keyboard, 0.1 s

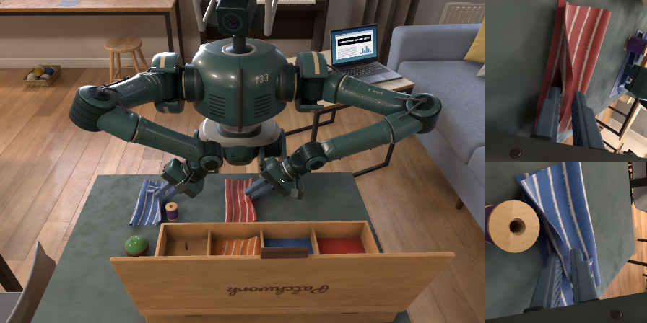R -227 718 755, -71 71 3, -71 -71 4, 12. L 27 718 764, -77 64 -1, -64 -77 -1, 14. Base. Camera 746, 0 62 79, 100 0 0

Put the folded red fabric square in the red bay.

R> d1 L> z6
